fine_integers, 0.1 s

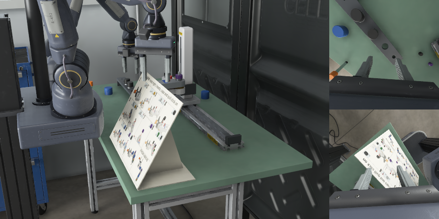R 284 -400 331, 0 0 -100, -84 54 1, 60. L 403 361 155, 1 1 -100, 71 -70 0, 54. Base. Camera -80 -1532 664, 31 89 -34, 94 -33 -2
28417,-39979,33130,15093,-27523,-75,5970,40269,36054,15509,-28973,-12058,-114,5391,0,0,0

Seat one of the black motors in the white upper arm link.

28417,-39977,33128,15089,-27515,-70,5970,40848,40819,13541,-28970,-12056,-98,5391,-18,-14,-1
